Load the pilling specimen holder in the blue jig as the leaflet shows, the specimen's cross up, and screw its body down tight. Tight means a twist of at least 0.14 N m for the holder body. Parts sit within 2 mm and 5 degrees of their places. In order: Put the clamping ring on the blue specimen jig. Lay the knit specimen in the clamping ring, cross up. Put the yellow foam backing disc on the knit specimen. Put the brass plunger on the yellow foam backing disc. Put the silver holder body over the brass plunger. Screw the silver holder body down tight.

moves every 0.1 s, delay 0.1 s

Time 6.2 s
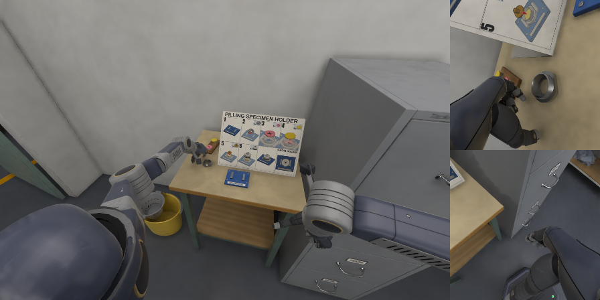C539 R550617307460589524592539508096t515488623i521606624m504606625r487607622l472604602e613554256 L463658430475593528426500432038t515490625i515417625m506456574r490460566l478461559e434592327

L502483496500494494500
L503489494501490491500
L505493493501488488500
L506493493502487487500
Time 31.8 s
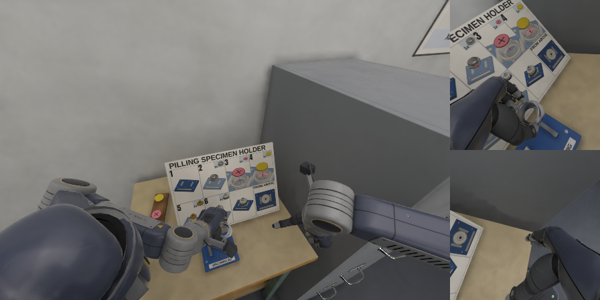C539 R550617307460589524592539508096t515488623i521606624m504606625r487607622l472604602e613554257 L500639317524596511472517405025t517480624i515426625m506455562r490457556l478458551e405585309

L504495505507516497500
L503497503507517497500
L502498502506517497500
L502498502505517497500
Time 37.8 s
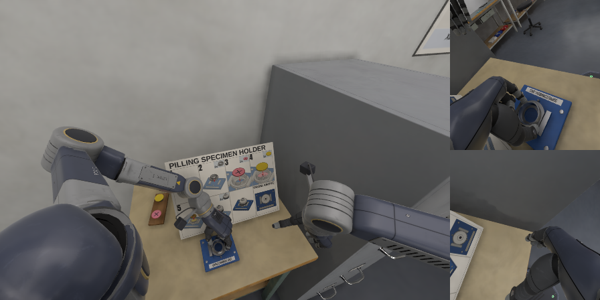C539 R550617307460589524592539508096t515488623i521606624m504606625r487607622l472604602e613554257 L495655311495598482406501535029t517483624i516423625m506455562r490457556l478458551e415559322

Lt497507500m500499507r500501504l501502506
Li499500500m500500506r500501503
Lt497506501i500502500m500500505r500500502l500500503
Lm500501504l500500502
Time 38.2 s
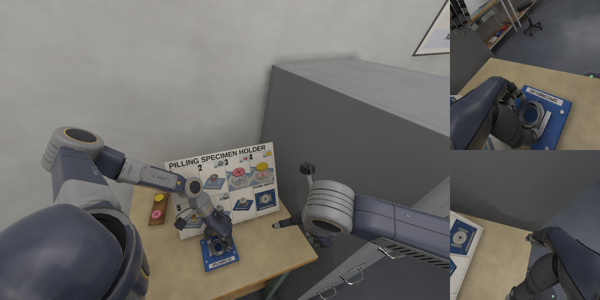C539 R550617307460589524592539508096t515488623i521606624m504606625r487607622l472604602e613554257 L495655311495598482406502535039t515490624i515417626m506456571r490459561l479461557e415559322

L500499499t500495500i500504500r500501504l500500502
Lt501487499i501509499m500500499r500500501l501500500
Lt502481498i501514499m500500497r500500498l501499497
Lt502500500i500498500m500500501r500500502l501500501
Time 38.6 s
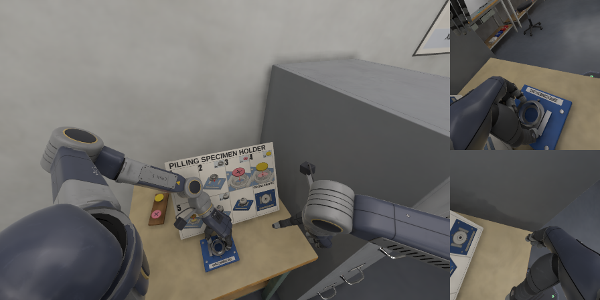C539 R550617307460589524592539508096t515488623i521606624m504606625r487607622l472604602e613554257 L495655311495598482406502535031t513486624i515423625m506456573r490460564l479460558e414559322

Li500494500r500500502l500500502
Lt504505500i500493500r500500502l500500502
L500498498t504504500i500497500r500500501l500500501
L500490499
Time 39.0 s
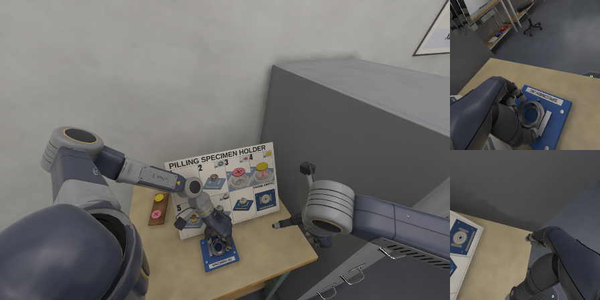C539 R550617307460589524592539508096t515488623i521606624m504606625r487607622l472604602e613554257 L495655311495598482407502536036t515488624i515418625m506456574r490460565l479460559e414559322

L498480500501501500500t500499500
L489479498502502499500i500501500e485488486
L479482494502503497500e475494476
L466488491502505496500t499500500e469498467
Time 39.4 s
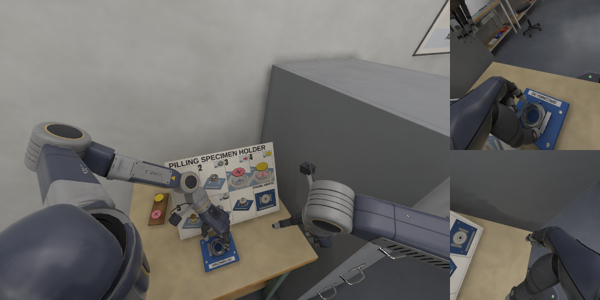C539 R550617307460588524592539508096t515488623i521606624m504606625r487607622l472604602e612554257 L492648311496599484407502537036t516488624i515418625m506456574r490460566l479461560e411554319

L457493491502506495500t499500500e467499460
L450496493501507495500e469502456
L446497495499508495500
L445498499498508495500
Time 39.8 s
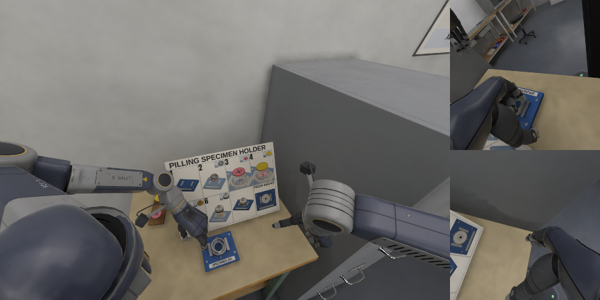C539 R550617307460589524592539509096t515488623i521606624m504606625r487607622l472604602e613554257 L473645308502599486412508546035t515488624i515419625m506456574r490460566l479461560e397553302

L446498504498508496500
L447497510498507497500
L448497515498505498500
L451497523
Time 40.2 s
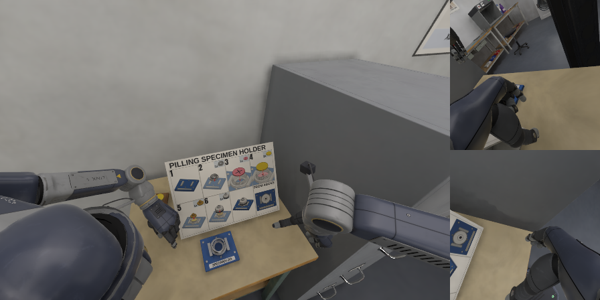C539 R551617307460589524592539508096t515488623i521606624m504606625r487607622l472604602e613554257 L450644311507598483418515555035t515488624i515419625m506456574r490460566l479461560e391554288

L456496530500501501500
L464496538503496503500
L472497543505492504500
L482498543508489505500
